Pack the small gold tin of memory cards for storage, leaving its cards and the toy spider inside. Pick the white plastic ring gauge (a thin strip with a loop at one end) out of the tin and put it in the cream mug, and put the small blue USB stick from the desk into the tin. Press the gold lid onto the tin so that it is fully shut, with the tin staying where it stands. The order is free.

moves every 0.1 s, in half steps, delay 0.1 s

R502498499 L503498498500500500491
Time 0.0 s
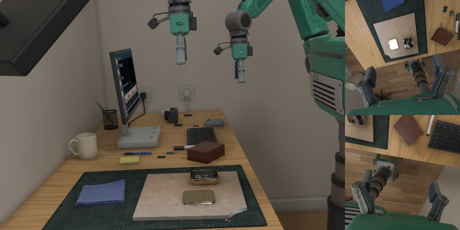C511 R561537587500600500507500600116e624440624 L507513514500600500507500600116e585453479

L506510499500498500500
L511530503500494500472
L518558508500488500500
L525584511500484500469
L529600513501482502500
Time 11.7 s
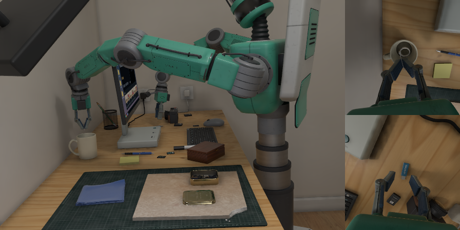C511 R475596721483598494470501595037e558501712 L404577608495598518596500527002e470500544

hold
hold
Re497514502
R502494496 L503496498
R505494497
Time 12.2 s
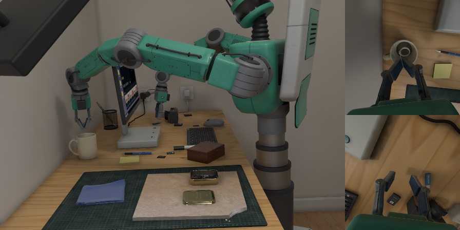C511 R475596721483598494470501595037e558501712 L404577608495598518596500527002e470500544

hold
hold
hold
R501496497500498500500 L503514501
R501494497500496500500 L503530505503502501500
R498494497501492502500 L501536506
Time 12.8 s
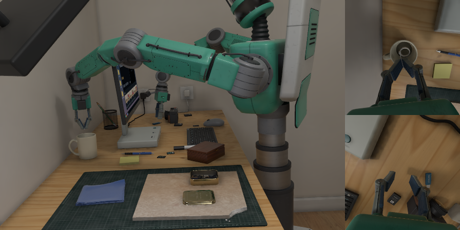C511 R475596720483598494469500595037e559501712 L404579609495598518596500527002e469502545

R498492497501490502500 L501528502
R499490494500486500500 L502524499
R499490494500484500500 L503524498
R497490495499482503500 L502522499
R495490496499482503500 L502518499500500500514
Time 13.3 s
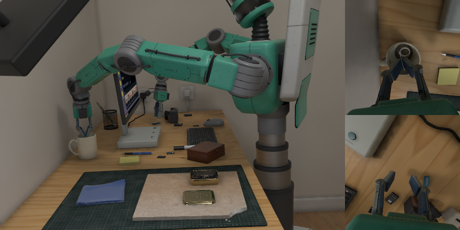C511 R474594720483598492456500590037e559502713 L404588610495598519596500526002e469507546

R497488495499482503500 L503510498500500500503
R496490493501484502500 L502498496
R497490495501486502500 L502476496
R499492494500488500500 L502456496
L504440495
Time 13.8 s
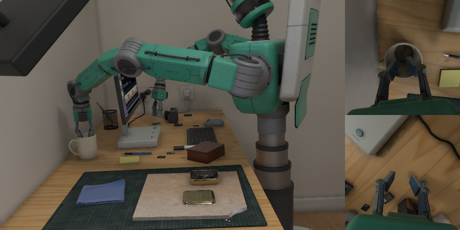C511 R472593719483598489445499584037e559503713 L404587610495598519596500526014e469505546

R501496497500496500500 L509434488500498500509
L522446462497492499500e504456463
L535464433496484498521
L546482413495478496500
L552492407494476494518
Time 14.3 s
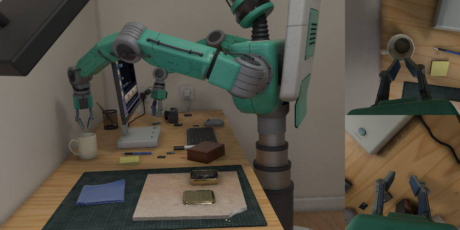C511 R472593719483598489443500582037e559503713 L409575600494598517594500534029e471489533

L563498410492476495500
L572500418492474495516
L587500435492474495500
L597500452491474493517
L606502470491474493500e537450499
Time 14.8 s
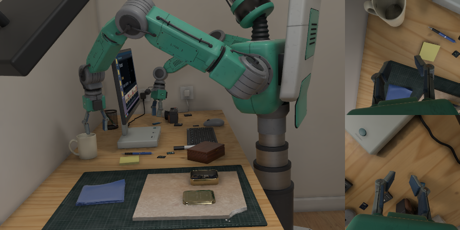C511 R472592718483598489443500582037e559503713 L428575580495599510584499555060e480472521

L608504483492476495516
L610504489492476495500
L611502491494476494515
L609502492494478494500
L603502493494480494507
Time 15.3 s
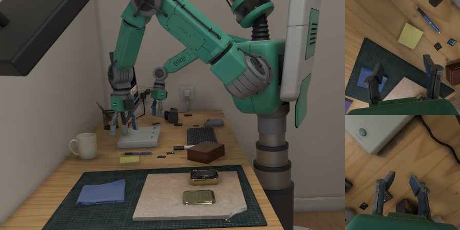C511 R472592719483598489443500582037e558503713 L459577575498600503568499574098e493458527

L579502493495484496500
R502496499 L553500495496488498500
L526500496
hold
L502498499
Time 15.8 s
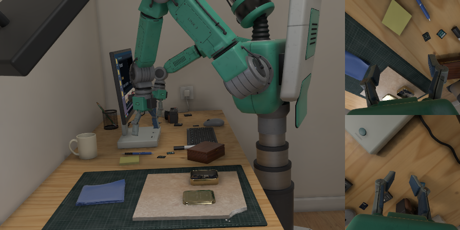C511 R472592719483598489443500582037e558503713 L471577574499600500561500580103e500454532

hold
hold
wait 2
L500498500
hold
hold
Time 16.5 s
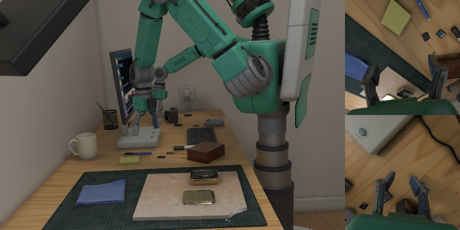C511 R472592719483598489443500582037e558503713 L471577574500600500561500579103e499454532

hold
B502496500
B507485500
R503498501 B513470501
R505502509498500501500 B518457501
B520452501
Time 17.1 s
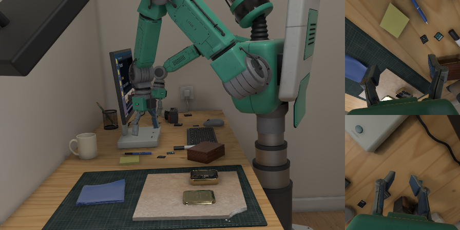C511 R472592729483598490443499582037e559504725 L471578584500600501561499580103e500454545

B519455500
B515467500
B509483500
hold
hold
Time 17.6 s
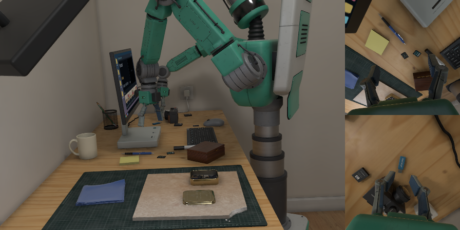C511 R475593749483598487443500582037e560503741 L474577605499600499561501579103e501454560

hold
hold
hold
hold
L505496504
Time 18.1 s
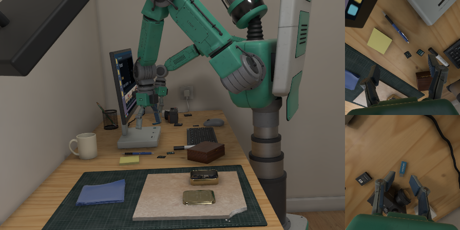C511 R473592745483598489443499582037e560503741 L472578601500600500561500580103e501454560

hold
hold
R500498496 B500500500
R497508495504500495500
R493520492509500488497
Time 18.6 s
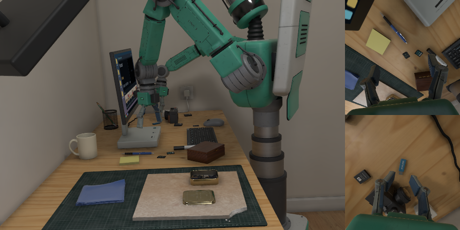C511 R473593746484598489443500582037e559504740 L473578602500600500561500580103e501454560

R488534491514498480500
R486540488516498476500
R490536487513498483500
R495526491508500490500
R499520498
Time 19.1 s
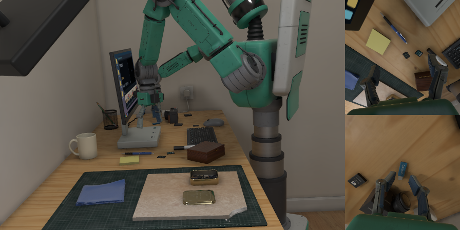C511 R470602744499600499442500581034e547513730 L472578602500600500561500580103e501454560

R502522499
R502524499
R502520499
R503510498
hold
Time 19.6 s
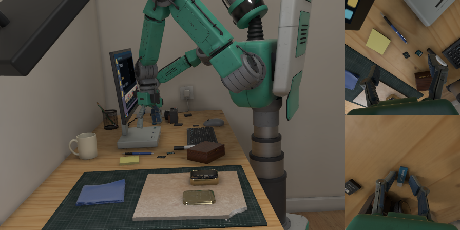C511 R470609744500600500442500581034e546517729 L473578602500600500561500580103e501454560

hold
R503496501500500500466
hold
hold
hold
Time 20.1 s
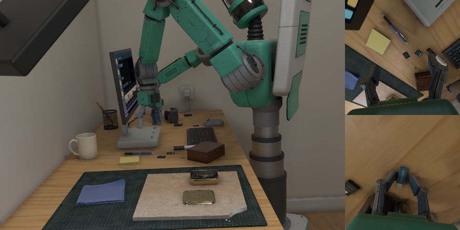C511 R470609744500600500442500581019e546517729 L473578602500600500561500580103e501454560

hold
hold
R502492499
R502476499
R502454496
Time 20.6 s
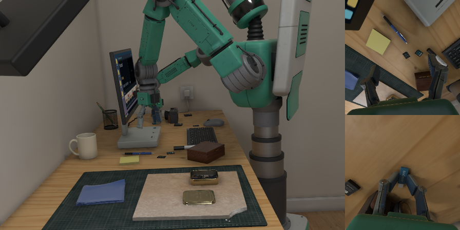C511 R470606744500600500442500581018e546516729 L473578602500600500561500580103e501454560

R508432490500498500500
R516418479
R528418458500496500500
R539428435500492500500e529422502
R539448417499490498500e522438494
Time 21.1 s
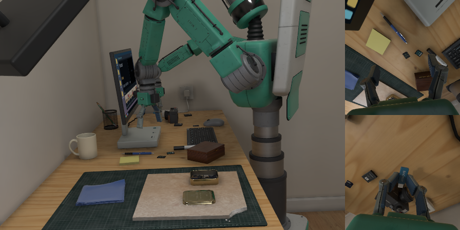C511 R475589736499600500439499579018e552497730 L473578602500600500561500580103e501454560

R532468405499490498500e508454482
R526488394499490498500e496464470
R522496392500492500500e489472465
R520498393500492500500
R521498395499492498500
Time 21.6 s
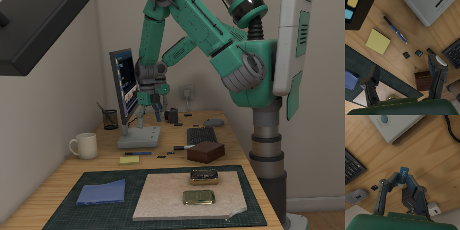C511 R482585706500600501432499573018e553485722 L473578602500600500561500580103e501454560

R522498392499490498500
R520498393500490500500
R523498393498492501500
R523498393498492501500e483490452
R521500395500490500500e482496450
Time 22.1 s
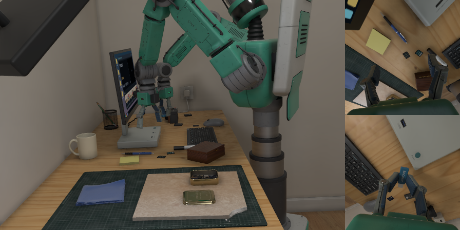C511 R487586681500600500427500568018e549479708 L473578602500600500561500580103e501454560

R521500395500490500500
R522498396497492499500
R520498404497492499500 L503496501
R517498427500494500500
R513498451500496500500
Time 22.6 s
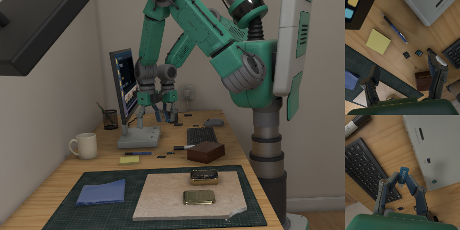C511 R492586656500600501422500563018e545477693 L472578602500600500561500580103e501454560

R506498475
R503498494
hold
hold
hold
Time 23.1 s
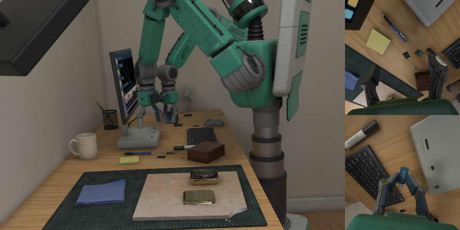C511 R492586652500600500421500562018e545477691 L473578602500600500561500580103e501454560

hold
R504498502
R502498503
hold
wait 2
B498502503
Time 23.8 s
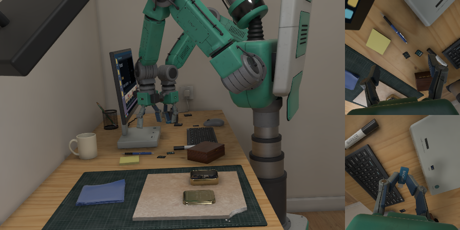C511 R492586653500600500422500562018e545477691 L473578602500600500561500580103e501454560

B493508512
B486516525
B479525539
B472532551
R500496488 B465538561
